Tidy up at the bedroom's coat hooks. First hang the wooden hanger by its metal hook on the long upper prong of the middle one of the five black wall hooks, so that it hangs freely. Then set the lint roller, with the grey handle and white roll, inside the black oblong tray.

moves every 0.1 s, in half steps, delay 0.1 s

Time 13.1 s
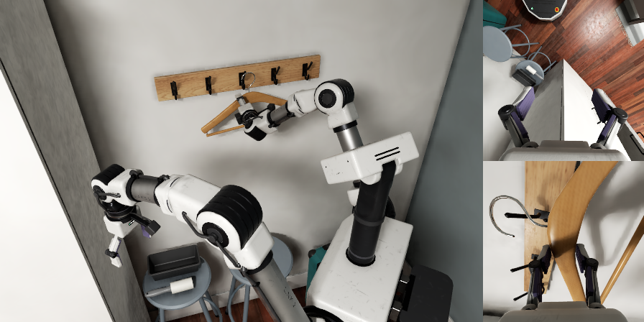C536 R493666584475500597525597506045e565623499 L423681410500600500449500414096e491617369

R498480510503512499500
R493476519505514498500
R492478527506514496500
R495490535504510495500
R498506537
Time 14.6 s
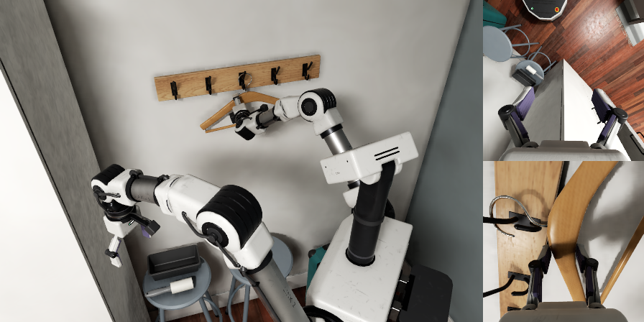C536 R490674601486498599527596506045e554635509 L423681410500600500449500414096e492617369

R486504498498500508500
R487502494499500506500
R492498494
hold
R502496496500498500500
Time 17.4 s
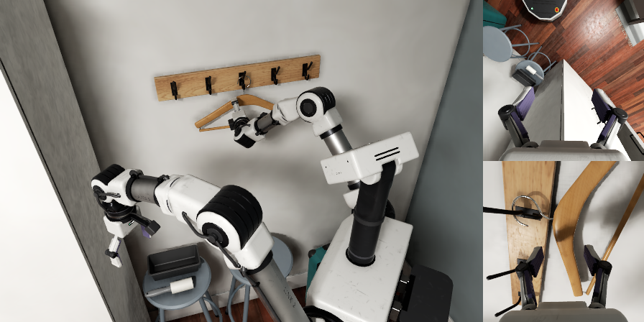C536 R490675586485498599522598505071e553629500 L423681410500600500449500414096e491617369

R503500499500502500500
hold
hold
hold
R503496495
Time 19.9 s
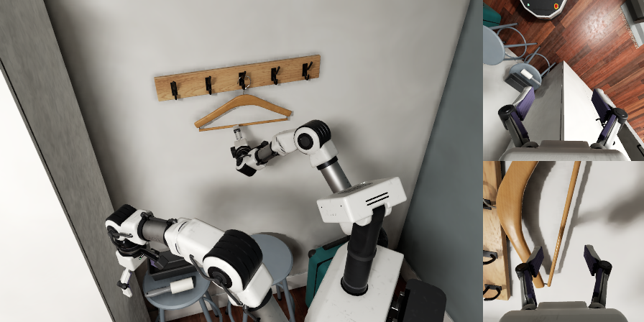C536 R490708586486498599522598505071e552661500 L423713410500600500449500414096e491649369

R502542496e495550502 L503544497e494550504
R502542496e495550502 L503542499e494550504
R503544499e494552504 L501544498e492550503
R503544499e494550504 L501546498e492550503
R501544498e495550502 L502546496e492550503
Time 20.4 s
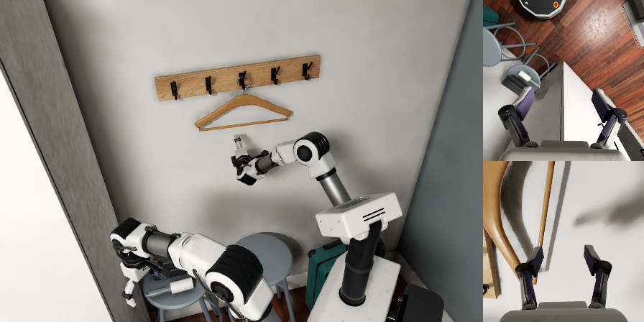C536 R490720586486498599522598505071e552672500 L423726410500600500449500414096e491660370

R502542496e496550500 L502544496e494550504
R502542496e496550500 L502542496e494550504
R502540496e495550502 L502542496e494550504
R502546496e495552502 L501546498e494550504
R501546498e495552502 L501546498e494550504
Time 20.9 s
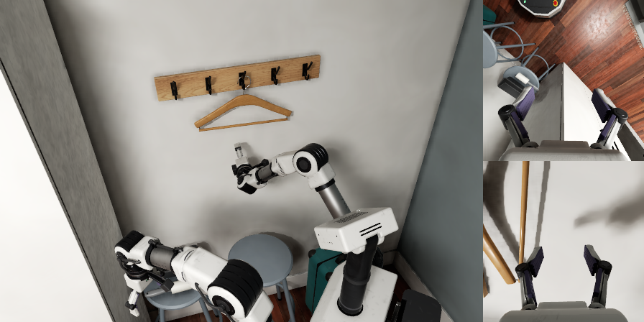C536 R490730586486498599522598505071e552684500 L423735410500600500449500414096e491671369

R503548499e494552504 L503548499e494550504
R503544499e495550502 L503544497e494550504
R503542497e496550500 L503542497e494550504
R502542496e496550500 L501542498e494550504
R502540496e495550502 L501544498e494550504
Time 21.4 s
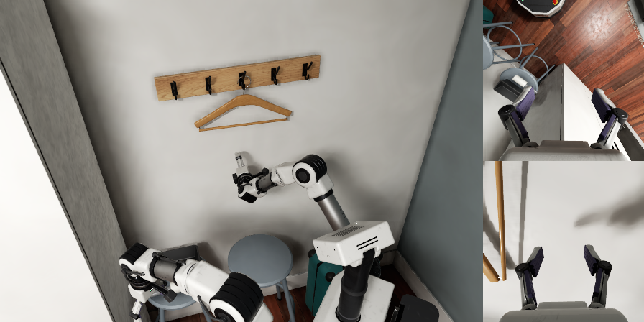C536 R490741586486498599522598505071e552695500 L423747410500600500449500414096e491683369

R501544498e495550502 L501546498e494550504
R501544498e495550502 L502544496e494550504
R501544498e495550502 L502544496e494550504
R502544496e495550502 L502546496e494550504
R502542496e495550502 L501544498e494550504
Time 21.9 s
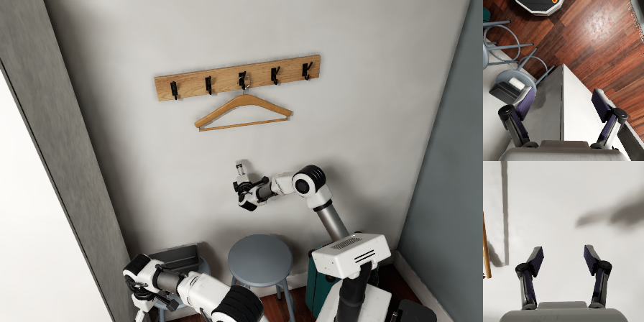C536 R490754586486498599522598505072e552706500 L423759410500600500449500414096e491694369

R501544498e495550502 L501544498e494550504
R503542499e495550502 L503544499e494550504
R503544499e495550502 L503546499e494550504
R503542497e495550502 L503544499e494550504
R502544496e495550502 L502544496e494550504
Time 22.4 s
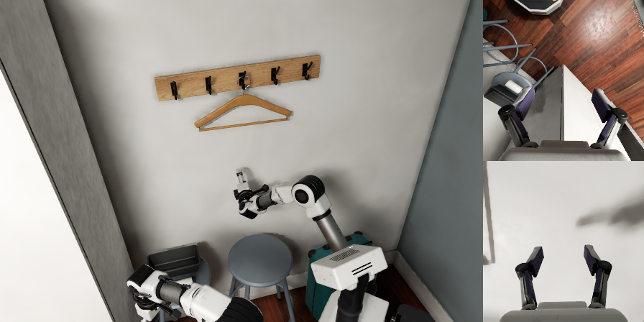C536 R490763586486498599522598505071e552717500 L423769410500600500449500414096e491705370

R501542498e495550502 L502544496e495550502
R501538498e496548500 L501538498e495548502
R501532498e498546499 L501532498e495548502
R502524496e498536499 L501524498e495540502
R502516496e497526501 L501518498e495528502
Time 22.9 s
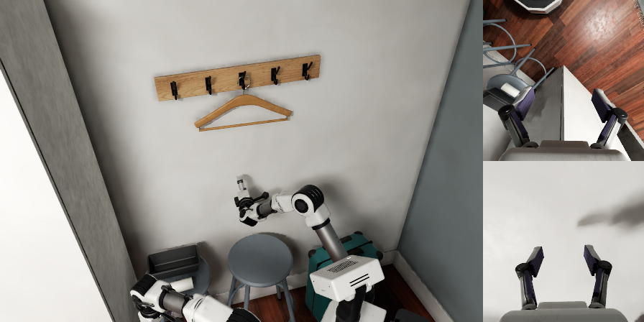C536 R490773586486498599522598505071e552728500 L423779410500600500449500414096e491716369

R502508496e495516502 L501510498e494514504
hold
hold
hold
R487508485491498500500
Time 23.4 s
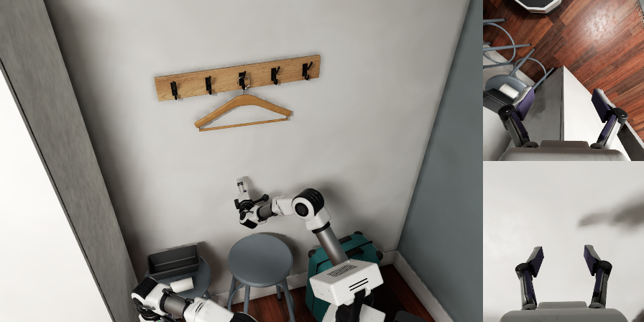C536 R490775586486498599522598505071e552729500 L423781410500600500449500414096e491717369

R470520470479498501500
R453528454468498503500
R442536444462498502500 L502500496
R438538438459496503500
R438540438459494503500
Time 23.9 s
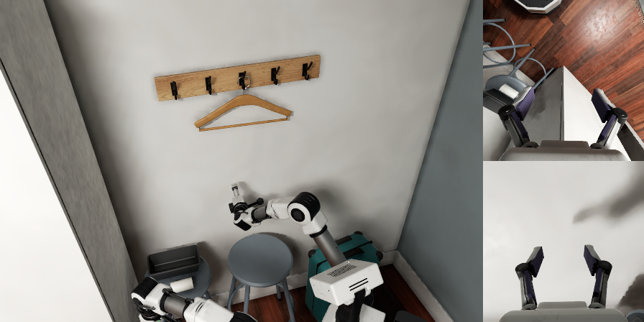C536 R480782577484519597520597484071e544728489 L423781410500600500449500414096e491717370

R440540439458492505500
R442540440460492506500
R444538441463492505500
R446538442464492505500
R448538445466492506500
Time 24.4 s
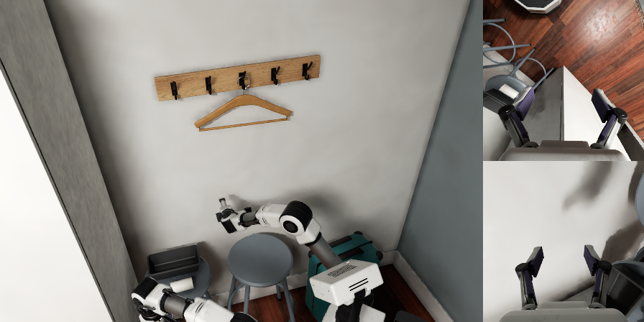C536 R464792561477550583519586453071e537729480 L423781410500600500449500414096e491717369

R450538446466492506500
R452538447466490506500
R452536447468490507500
R454536448467492509500
R456534448467492509500
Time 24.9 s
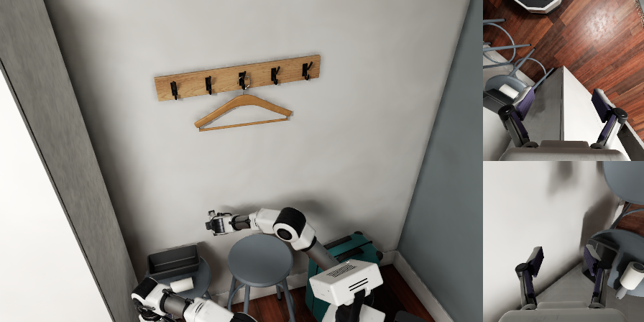C536 R452800549470567567518574435071e532732477 L423781410500600500449500414096e491717369

R456536448467492509500
R454536448470490508500
R454536448470490508500
R455538446467490509500
R453540445464490510500
